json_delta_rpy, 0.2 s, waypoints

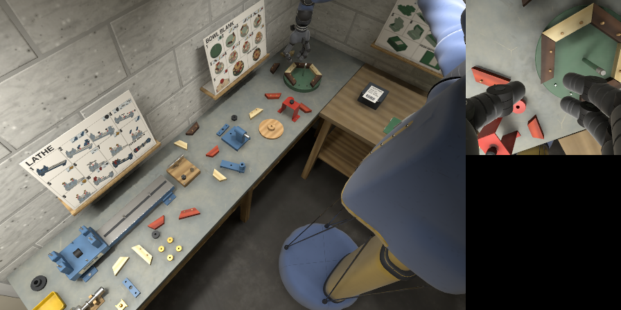R 815 -479 1051, -1 0 -100, -41 -91 0, 42, tips 0 -33 176, 15 32 178, -15 32 178. Base. Camera 141 698 2106, 38 -38 -84, -71 -70 0

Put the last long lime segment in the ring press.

{"arm": {"position": {"x": -6.7, "y": 49.6, "z": 0.0}, "rotation": {"roll": 0.0, "pitch": 0.0, "yaw": -14.1}, "grip": 0.28, "thumb": {"thumb_x": 0.0, "thumb_y": -0.1, "thumb_z": 0.0}, "index": {"index_x": 0.0, "index_y": 0.1, "index_z": -0.1}, "middle": {"middle_x": 0.0, "middle_y": 0.1, "middle_z": 0.0}}}
